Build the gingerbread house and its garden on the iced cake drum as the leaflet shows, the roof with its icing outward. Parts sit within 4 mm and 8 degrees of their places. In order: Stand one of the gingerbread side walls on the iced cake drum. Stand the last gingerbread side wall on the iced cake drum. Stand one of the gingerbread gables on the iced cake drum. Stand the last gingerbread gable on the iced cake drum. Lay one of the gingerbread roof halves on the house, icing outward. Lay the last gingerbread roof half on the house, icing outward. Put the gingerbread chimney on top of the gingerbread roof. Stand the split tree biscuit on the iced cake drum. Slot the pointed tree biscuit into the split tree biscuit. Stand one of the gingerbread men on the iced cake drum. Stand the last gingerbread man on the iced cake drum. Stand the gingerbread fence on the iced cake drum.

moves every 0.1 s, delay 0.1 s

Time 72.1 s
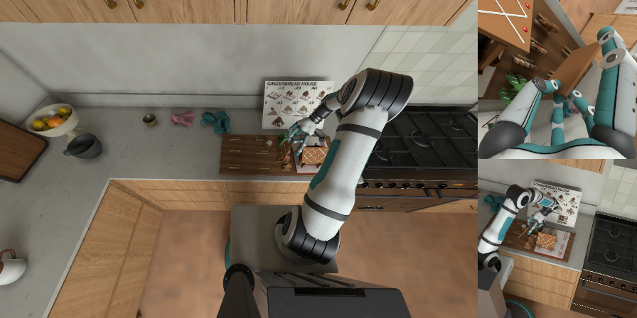C559 R566674382444580477419454536006t500496644i591470643m507512644r493512644l471491647e570559324

R522495505501517506500
R524495505501518507500
R526494504502518507500
R527494504502517507500
R527493503502517507500
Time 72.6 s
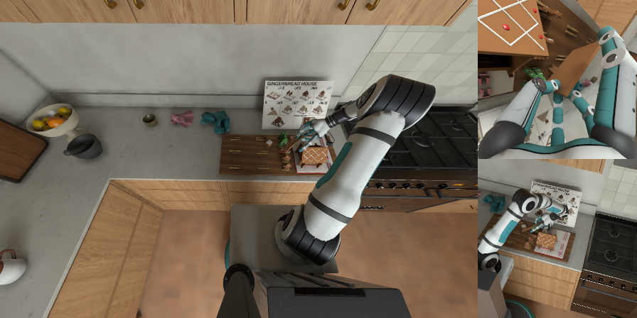C559 R578671386431572499441444558005t500496644i591470643m507512644r493512644l471491647e579561320

R529494503502517506500
R531494502503517506500
R532494502503518507500
R533493501503518507500
R534494499504517507500
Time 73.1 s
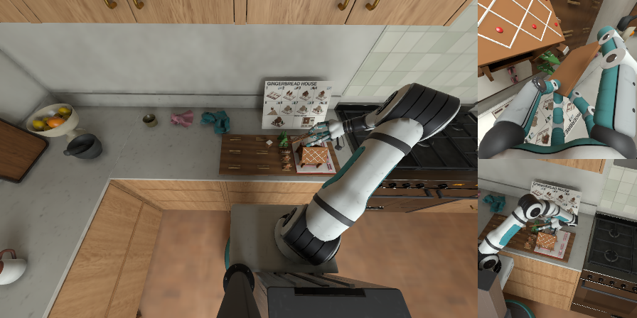C559 R594668389426563525470436571005t500496644i591470643m507512644r493512644l471491647e589563315

R533495497504517507500
R530500495504516506500
R525506494503514505500
R516514493502508503500
R508520492
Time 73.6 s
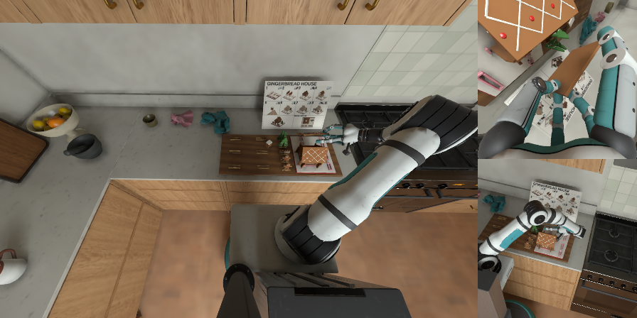C559 R611668389431552550499430571005t500496644i591470643m506512644r493513644l471491647e598566309

R503520493
R500517493
R499509495
hold
hold
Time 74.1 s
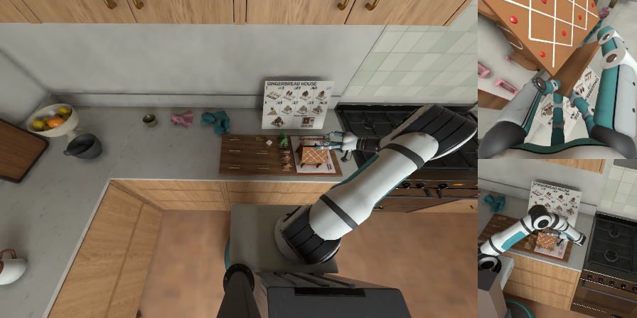C559 R614677386432551552501429570005t500496644i591470643m506512644r493513644l471491647e602571309

hold
hold
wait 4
R497498499
hold
hold
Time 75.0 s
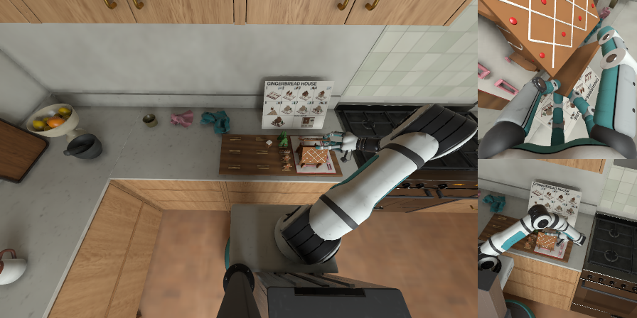C559 R614677386432551552501429571005t500496644i591470643m506512644r493513644l471491647e602571309

hold
R498503494499502501500
R497506489498503501500
R497507488
R498507490
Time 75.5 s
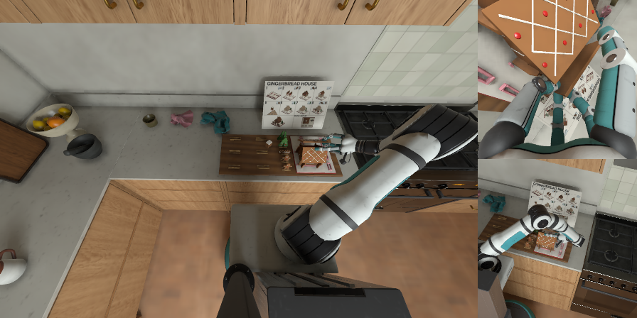C559 R613679383433551553503430572005t500496644i591470643m506512644r493513644l471491647e602570309

R499506494
R499504496
R499503496
R499503496
R499503497
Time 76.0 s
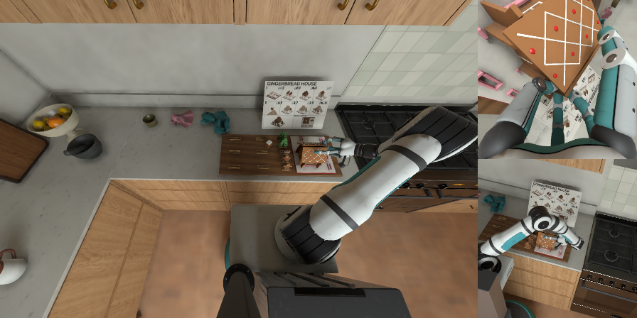C559 R613682381433551553504430572005t500496644i591470643m506512644r493513644l471491647e603571308

R499503499
hold
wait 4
Rt500492500m503505500r497505500
hold
Rt500492500m503505500r496505500
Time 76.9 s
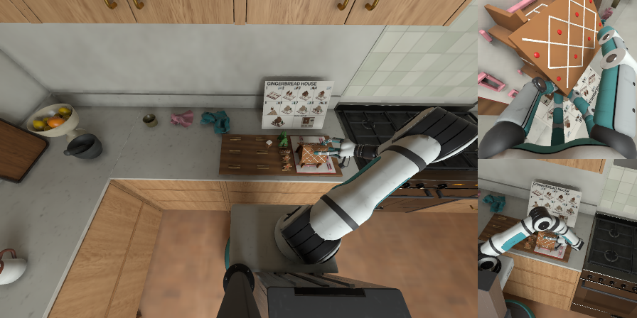C559 R613683381433551553503430572007t500495644i591470643m507513643r493513644l471491647e604572308

Rt500492499m504505499r496505499
Rt500492499m504505499r496505499
Rt500489502r497503500
Rt500496503m502501502r499501502
Rt500500504
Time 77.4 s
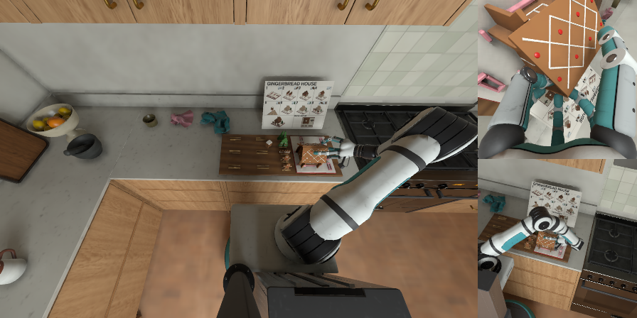C559 R613683381433551553503430572028t500482643i591470643m512520642r488521643l471491647e603572308

Rt500508501r500499501
Rt500508501
Rt500507500
Rt500501501
Rt500495501
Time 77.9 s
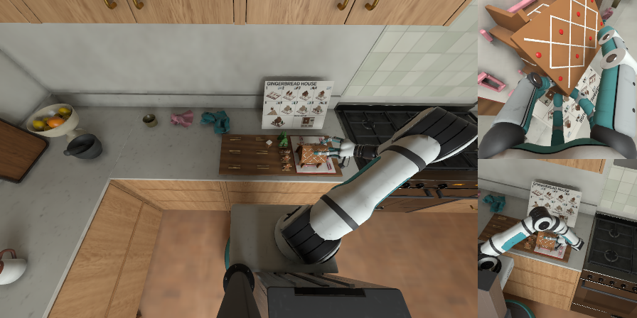C559 R613683381433551553503430572023t500489646i591470643m513520644r487520644l471491647e603572308

R500499499500501499500t500485500i520494487m501500502r499499502l432478494
R503499499500504497500t500483499m503503502r497502502l422475487
R508498498500508493500t500479499i517494488m505505502r495505502l431477480
R514497496500511489500t500491500l468489481
R512491495499509490500t500498500i503499497l486496490
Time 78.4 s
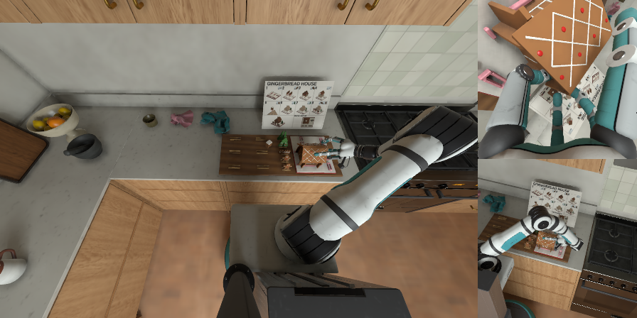C559 R615683381439555557504430572039t500471646i610464632m516522646r485522646l402468640e602569307

R506480497496503494500t500503501l494498495
R500467500493497498500l496499497
R498455500491493499500
R494452501490492499500
R487458502489492498500
